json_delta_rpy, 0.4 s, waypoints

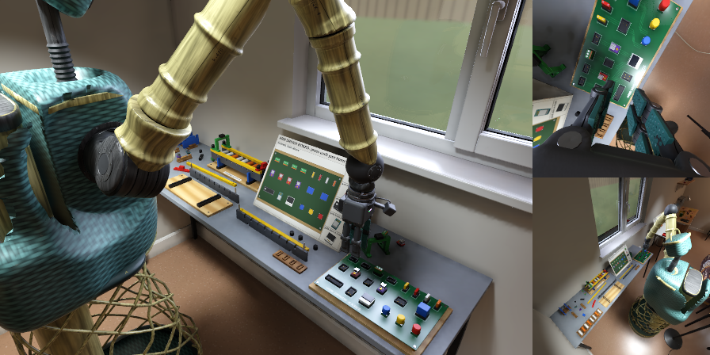R 480 -550 910, 0 0 -100, -99 -13 0, 33. Base. Camera -218 -926 1515, 62 63 -47, 71 -71 -1

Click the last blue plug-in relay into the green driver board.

{"arm": {"position": {"x": 14.9, "y": 128.6, "z": 48.7}, "rotation": {"roll": 0.1, "pitch": 0.2, "yaw": 8.9}}}
